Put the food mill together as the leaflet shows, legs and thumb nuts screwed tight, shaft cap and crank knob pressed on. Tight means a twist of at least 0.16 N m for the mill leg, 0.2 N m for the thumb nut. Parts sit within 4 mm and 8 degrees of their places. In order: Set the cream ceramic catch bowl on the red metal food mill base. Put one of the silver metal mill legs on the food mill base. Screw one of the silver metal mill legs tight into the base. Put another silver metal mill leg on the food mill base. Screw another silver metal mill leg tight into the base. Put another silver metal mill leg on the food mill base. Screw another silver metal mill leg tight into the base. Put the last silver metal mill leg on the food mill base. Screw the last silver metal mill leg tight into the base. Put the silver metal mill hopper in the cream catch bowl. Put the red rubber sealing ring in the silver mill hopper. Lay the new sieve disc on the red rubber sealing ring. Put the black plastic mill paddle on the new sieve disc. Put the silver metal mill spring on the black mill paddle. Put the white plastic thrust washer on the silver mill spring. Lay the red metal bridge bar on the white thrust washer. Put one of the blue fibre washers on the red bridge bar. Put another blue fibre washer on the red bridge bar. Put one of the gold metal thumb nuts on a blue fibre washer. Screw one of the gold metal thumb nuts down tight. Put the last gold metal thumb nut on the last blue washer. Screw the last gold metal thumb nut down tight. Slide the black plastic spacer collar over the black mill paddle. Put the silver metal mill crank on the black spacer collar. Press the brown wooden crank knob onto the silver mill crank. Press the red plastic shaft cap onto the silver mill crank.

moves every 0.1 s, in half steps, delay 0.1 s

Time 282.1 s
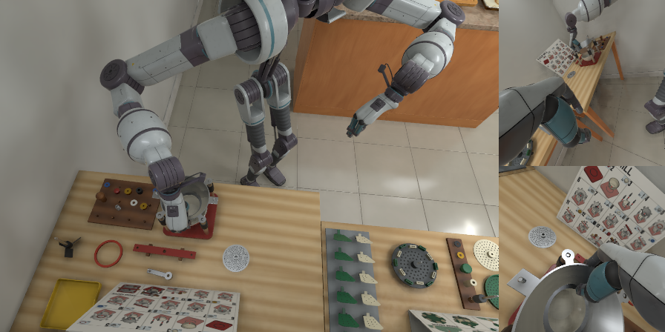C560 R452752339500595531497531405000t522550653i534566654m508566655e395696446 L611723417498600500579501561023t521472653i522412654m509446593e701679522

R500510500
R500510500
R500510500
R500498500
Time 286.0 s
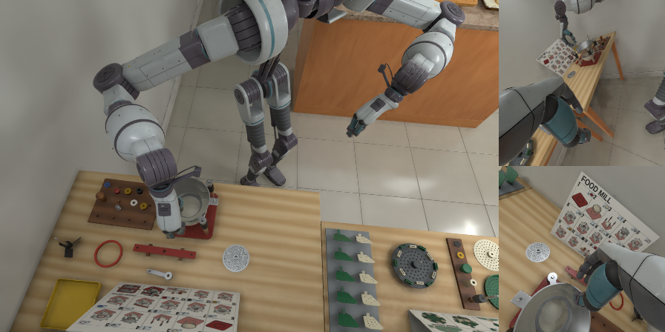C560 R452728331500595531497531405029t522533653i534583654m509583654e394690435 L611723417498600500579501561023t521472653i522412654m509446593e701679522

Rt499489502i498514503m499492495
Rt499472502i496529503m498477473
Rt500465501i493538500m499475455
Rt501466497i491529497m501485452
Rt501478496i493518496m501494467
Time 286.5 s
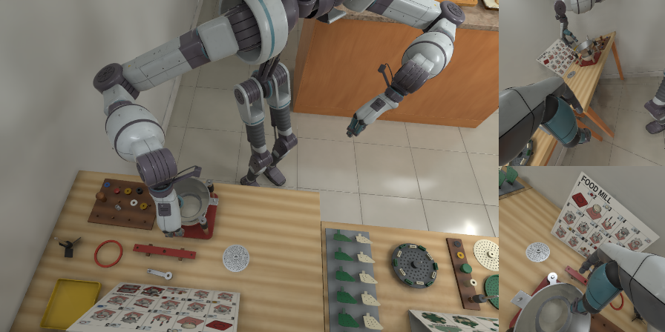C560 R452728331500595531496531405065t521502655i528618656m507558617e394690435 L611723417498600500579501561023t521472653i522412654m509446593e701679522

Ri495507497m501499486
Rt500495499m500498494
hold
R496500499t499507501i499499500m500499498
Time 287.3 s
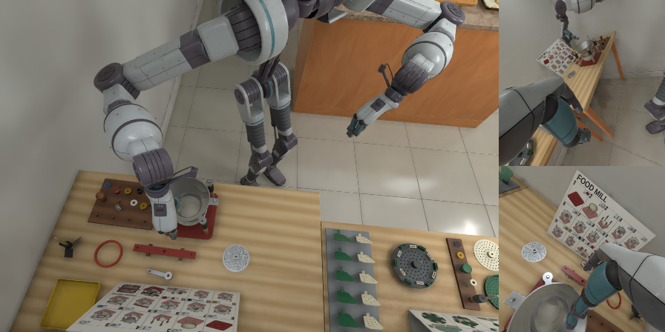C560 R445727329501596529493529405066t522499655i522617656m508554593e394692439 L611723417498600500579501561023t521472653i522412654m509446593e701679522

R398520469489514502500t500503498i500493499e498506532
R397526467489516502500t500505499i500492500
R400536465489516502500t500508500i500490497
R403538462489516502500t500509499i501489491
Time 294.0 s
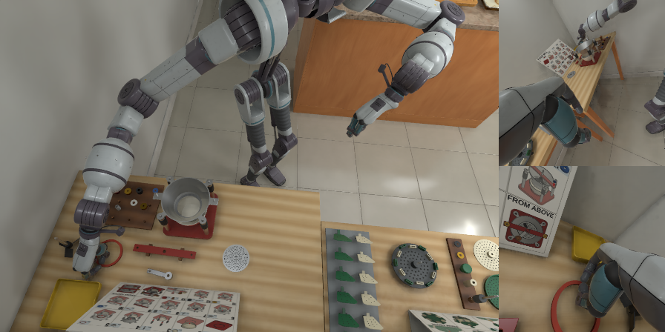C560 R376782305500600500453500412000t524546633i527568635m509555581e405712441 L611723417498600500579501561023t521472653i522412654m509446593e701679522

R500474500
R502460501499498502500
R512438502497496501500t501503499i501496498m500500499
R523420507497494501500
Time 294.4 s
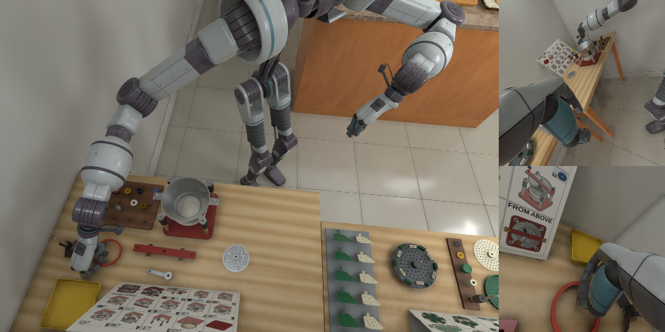C560 R376776305499600500453499412000t524546633i527568636m509555581e404710442 L611723417498600500579501561023t521472653i522412654m509446593e701679522

R541406511495492502500
R554406517494490504500
R566410519492488505500e486482542
R571414521492488505500e489486539
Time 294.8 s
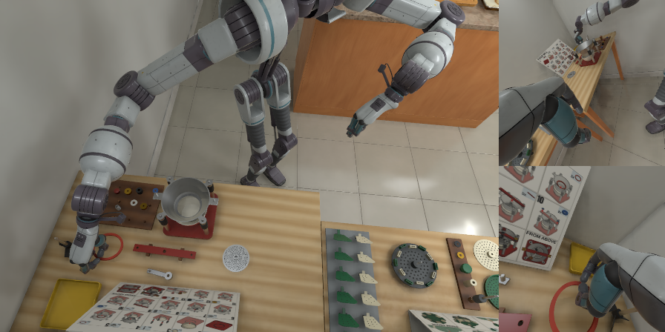C560 R384758307497600495458494409000t524546633i528568635m509555580e401707449 L611723417498600500579501561023t521472653i522412654m509446593e701679522

R574418524492488503500
R578420526492486503500
R580426531492486503500
R586432533492486503500
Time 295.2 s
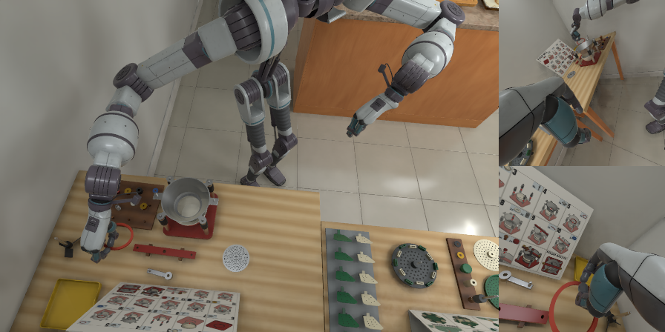C560 R399741312494599488467487407000t524546633i528568635m509555580e400706457 L611723417498600500579501561023t521472653i522412654m509446593e701679522

R591440537493488502500e498496532
R594446541493488502500
R596456546491486501500
R596468552491486501500
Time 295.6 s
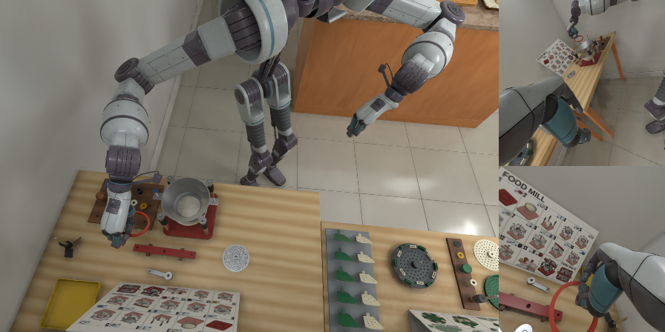C560 R417729319493598482475480405000t524546633i528568635m509555580e401707464 L611723417498600500579501561023t521472653i522412654m509446593e701679522

R596482557490486503500
R596494561491488501500e520518548
R593510564491488501500
R585520563491488501500
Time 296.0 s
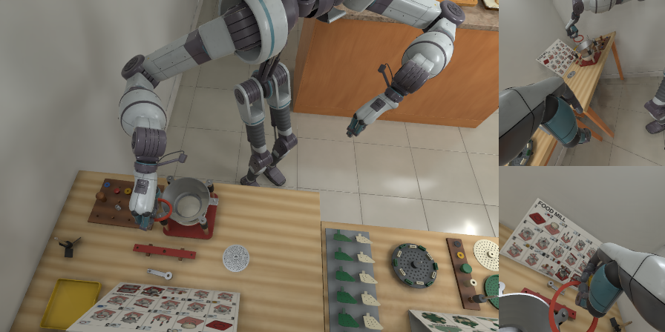C560 R436725330493596474484473405000t524546633i528568635m509555580e405711474 L611723417498600500579501561023t521472653i522412654m509446593e701679522

R570526557494488500500
R556528550496490500500
R538524534496494500500
R524516522496496499500
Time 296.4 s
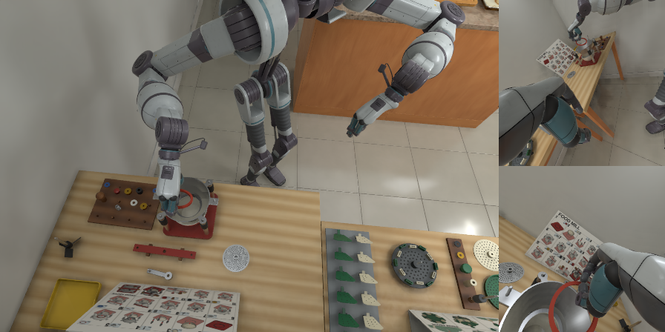C560 R449730341493595469491468406000t525546633i528568635m509555580e412717486 L611723417498600500579501561023t521472653i522412654m509446593e701679522

R510508508
R503504503
hold
hold
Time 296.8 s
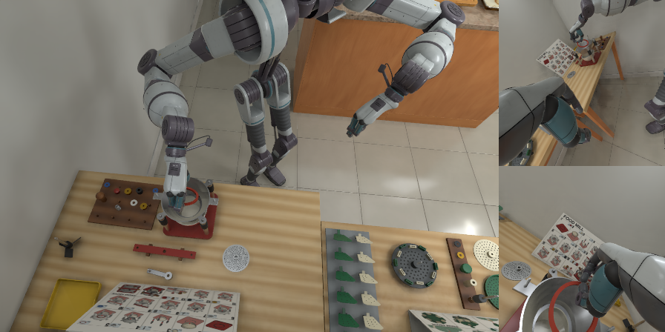C560 R451732343494594468492467406000t525546633i528568635m509555580e413717488 L611723417498600500579501561023t521472653i522412654m509446593e701679522

hold
R501520498507498494500e490488494
R500540496513498490500
R498552495518498488500
R498552495518498488500
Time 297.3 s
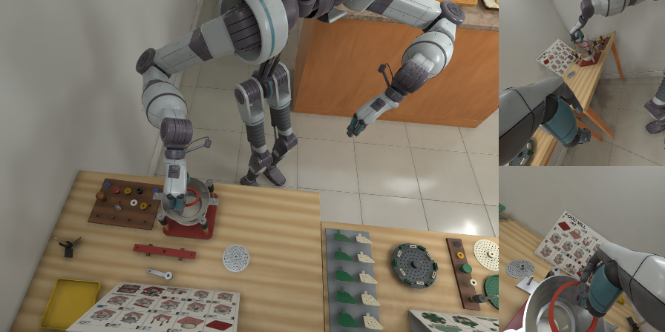C560 R452737342499596473491473404000t525546633i528568635m509555580e411716486 L611723417498600500579501561023t521472653i522412654m509446593e701679522

R500548496513498490500
R501542498507498494500
R500538500
R499534502
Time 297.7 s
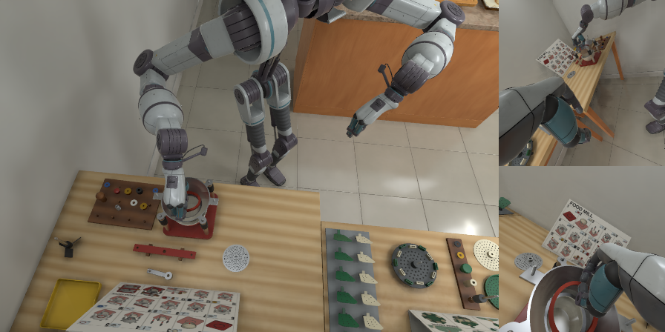C560 R452746342505598480491481402000t525546633i528568635m509555580e410716485 L611723417498600500579501561023t521472653i522412654m509446593e701679522

R499526502
R500518504t500502499i500497498
R499518504t500501500i500499500
R499516504t500499500i500499500
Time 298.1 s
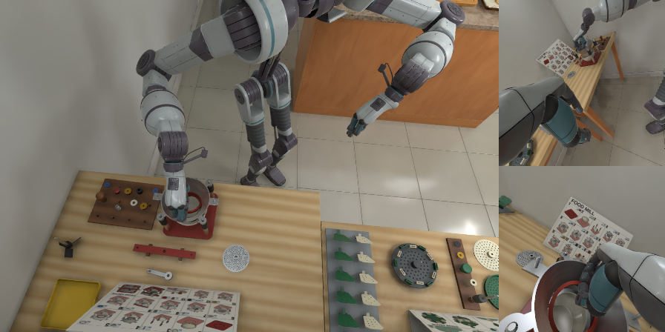C560 R452749343505598479491479403000t525547633i527569636m509555580e412717487 L612723417498600500579502561023t521472653i522412654m509446593e701679522

R499516504t500498500i500500499
R499516504t500497500
R497514503t500497500i501500499
Rt500496500i500501499
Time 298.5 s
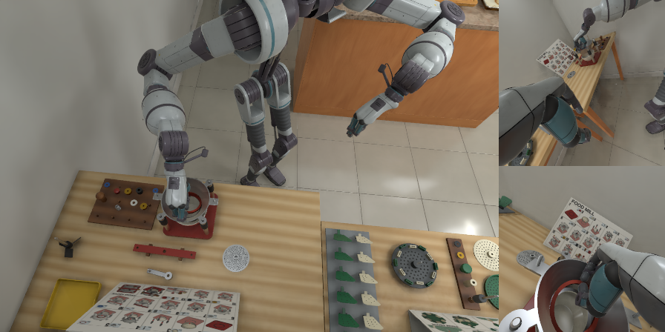C560 R452749343505597478492478403000t525545633i527572636m509555580e413717488 L611723417498600500579501561023t521472653i522412654m509446593e701679522

R497514501t500493500i500505499m500499504
Rt500495500i500506498m500500507
Rt499498500i499506499m500499509
Ri499505500m500500507
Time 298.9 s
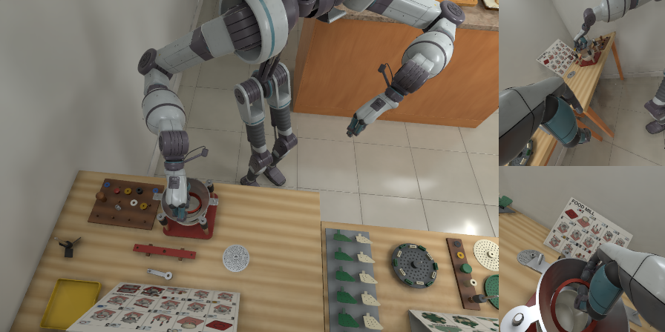C560 R452750344505597478492478403005t525539633i527575634m509554586e413717489 L611723417498600500579502561023t521472653i522412654m509446593e701679522

Rm500500505
R497508497
R497504497m500500502
R498500499i499504502
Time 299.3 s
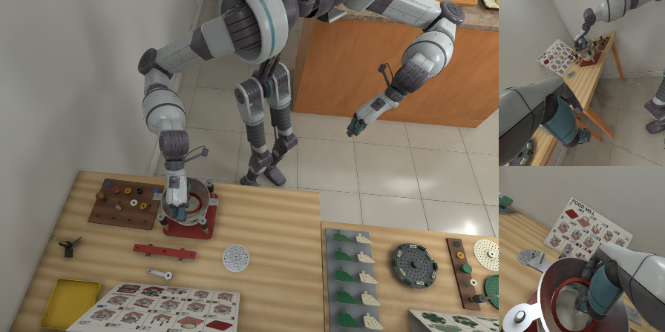C560 R452750344505597478492479403005t524539633i527577634m509554592e413717489 L611723417498600500579502561023t521472653i522412654m509446593e701679522

R499496497
R498494493i499504502
R499490491
R499492491i499504502
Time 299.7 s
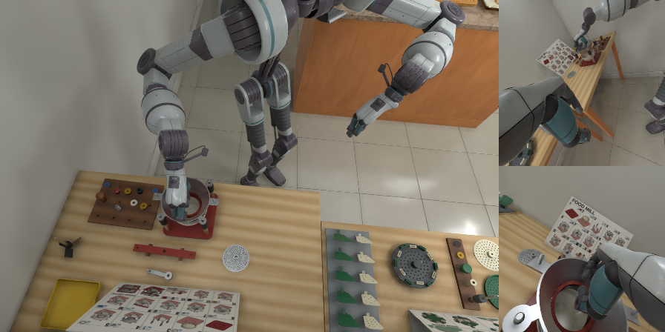C560 R452749344505598479492480402005t524539633i526577635m509554593e412716487 L611723417498600500579501561023t521472653i522412654m509446593e701679522

R500494494
Ri499503502
R500500496
hold
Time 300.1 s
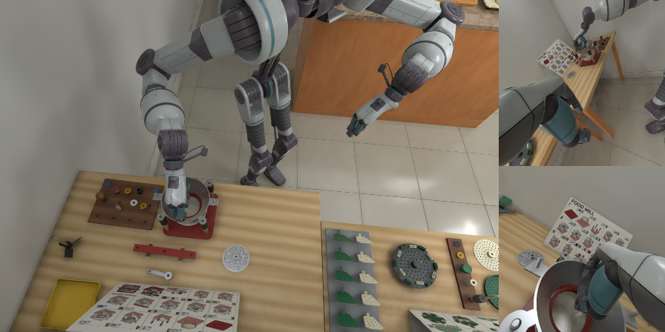C560 R452748343505598480491480402005t524539633i526577636m509554593e411716487 L611723417498600500579501561023t521472653i522412654m509446593e701679522

hold
R500484496
R501460496e479480488
R501440496
R500436500i500498499
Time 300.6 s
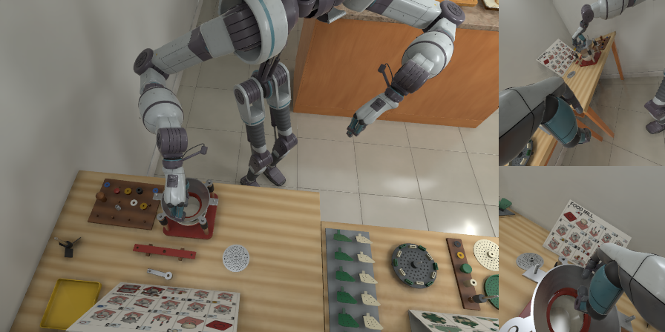C560 R452741343505598480491480402007t524539633i526580637m509554593e409713484 L611723417498600500579501561023t521472653i522412654m509446593e701679522

R502446501
R502464501
R500482500
Ri500499499
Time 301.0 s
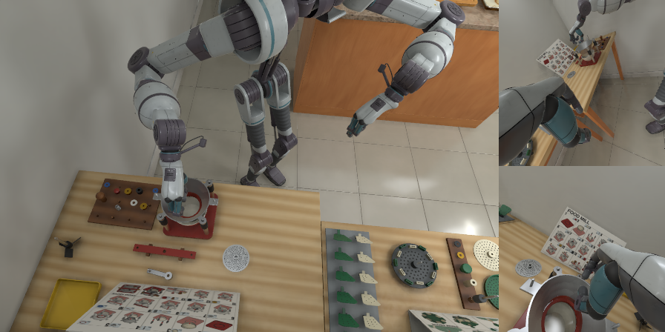C560 R452733343505598480491480402006t524539633i526578636m509554593e406711482 L611723417498600500579501561023t521472653i522412654m509446593e701679522

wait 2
Ri500500501
Rt501495506i499506508m499500507
Rt500480517i500522518m499504526
Rt500464520i503539518m498531552
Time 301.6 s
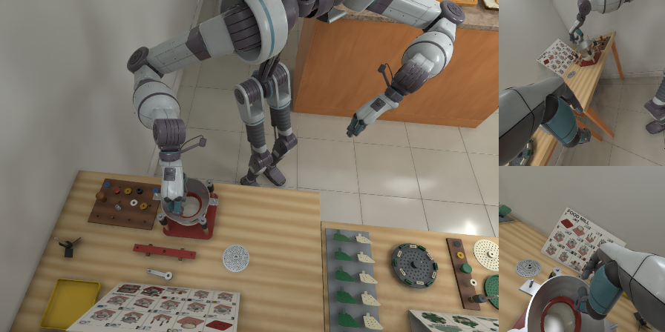C560 R452733343505598480491481402016t524533641i525586645m508554603e406710482 L611723417498600500579501561023t521472653i522412654m509446593e701679522

Rt499457513i505542509m500569552
Rt499467503i506525501m501570532
Rt498482498i506511498m503540508
Rt498493498i504504499m502517500
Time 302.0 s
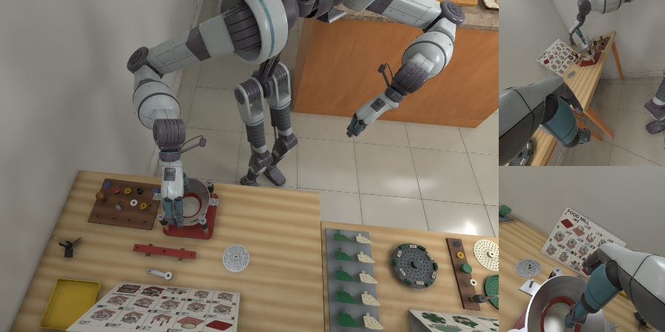C560 R452733343505598480491481402115t523489653i532625655m508624655e406710482 L611723417498600500579501561023t521472653i522412654m509446593e701679522

Rm501506500
hold
R510494491500496500500t500505502i500496501m500494500
R526484476502486501500t500508502i500491501m500489500
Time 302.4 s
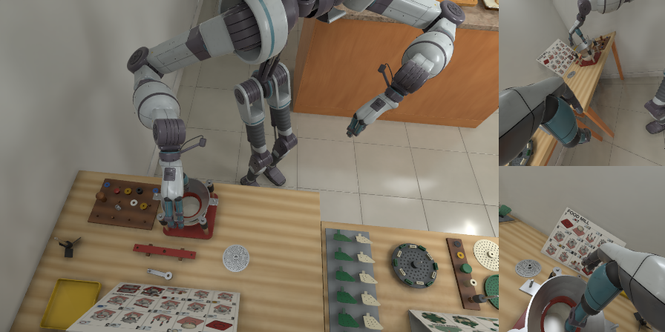C560 R453733342505598480492481402119t521487652i534629654m509628655e406710481 L611723417498600500579501561023t521472653i522412654m509446593e701679522

R548476459504474501500t500511501i500489501m500489500
R565472444506466502500t500512500i500490499m500490499
R575472435507462503500t500509500i500490500m500491500
R580476432507460503500i500490500m500490500e464448372
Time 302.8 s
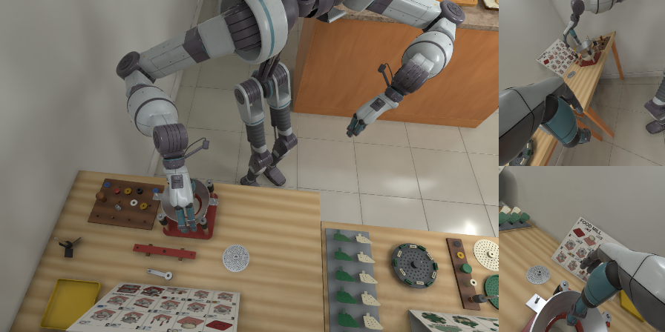C560 R464727332507599485513484402091t522502655i534614655m509614654e398703462 L611723417498600500579501561023t521472653i522412654m509446593e701679522

R581486435506460502500t500502498i500490500m500489500e474444374
R582496438503460503500t500505499i500489500m500489500e485448378
R582510438503460503500t500508500i500489500m500489500
R581528441505460504500t500510500i500489500m500489500
